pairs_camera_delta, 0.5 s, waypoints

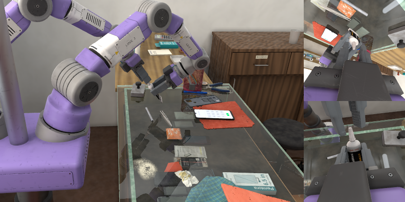R 9 -49 1261, -79 53 30, -8 -58 81, 34. L -28 -91 1230, 52 67 52, -49 -27 83, 28. Camera 627, 3 -89 -45

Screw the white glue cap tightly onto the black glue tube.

R: position x=+0 y=+0 z=+0 grip=-3 | L: position x=+11 y=+13 z=+11 rotation rx=-0.2 ry=+0.4 rz=+0.3 grip=-3
